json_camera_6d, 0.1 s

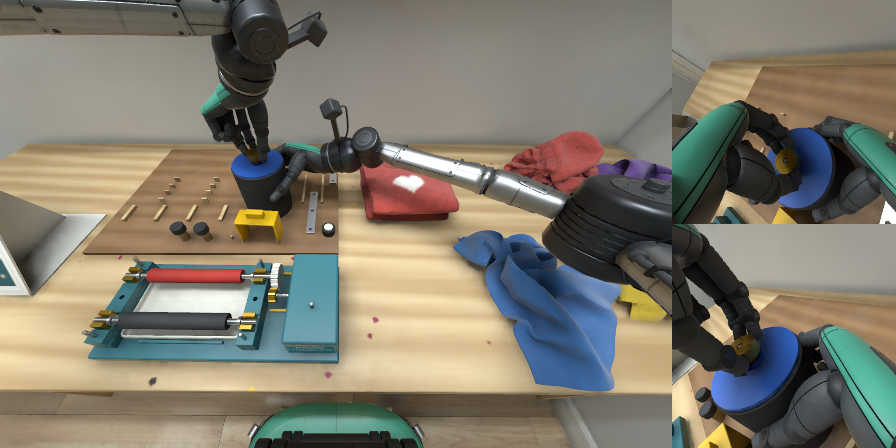R -147 -91 471, -77 63 5, -50 -66 56, 95, tips 15 -10 123, 21 100 126, 4 99 126, -12 97 122, -28 94 107. L -148 -135 412, 0 65 76, 76 49 -42, 25, tips 15 -28 125, 24 -67 126, 6 -69 126, -10 -40 66, -22 -39 59. Base. Head 0 34. Camera 375, 0 -65 -76
{"right": {"position": [-0.147, -0.091, 0.471], "rotation": [-0.392, -0.408, -0.825, -0.499, -0.659, 0.563], "gripper": 0.095, "thumb": [0.015, -0.010, 0.123], "index": [0.021, 0.100, 0.126], "middle": [0.004, 0.099, 0.126], "ring": [-0.012, 0.097, 0.122], "little": [-0.028, 0.094, 0.107]}, "left": {"position": [-0.148, -0.135, 0.412], "rotation": [0.646, -0.582, 0.494, 0.763, 0.490, -0.421], "gripper": 0.025, "thumb": [0.015, -0.028, 0.125], "index": [0.024, -0.067, 0.126], "middle": [0.006, -0.069, 0.126], "ring": [-0.010, -0.040, 0.066], "little": [-0.022, -0.039, 0.059]}, "base": [0.000, 0.000, 0.000], "head": [0.001, 0.600]}

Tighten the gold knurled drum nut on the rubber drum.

{"right": {"position": [-0.147, -0.091, 0.471], "rotation": [-0.393, -0.407, -0.825, -0.499, -0.659, 0.563], "gripper": 0.080, "thumb": [0.014, 0.029, 0.123], "index": [0.021, 0.071, 0.129], "middle": [0.005, 0.077, 0.125], "ring": [-0.012, 0.090, 0.123], "little": [-0.028, 0.094, 0.107]}, "left": {"position": [-0.149, -0.134, 0.413], "rotation": [0.924, -0.293, 0.247, 0.383, 0.701, -0.601], "gripper": 0.009, "thumb": [0.016, -0.036, 0.122], "index": [0.023, -0.063, 0.124], "middle": [0.006, -0.063, 0.123], "ring": [-0.010, -0.040, 0.064], "little": [-0.022, -0.039, 0.057]}, "base": [0.000, 0.000, 0.000], "head": [0.001, 0.600]}
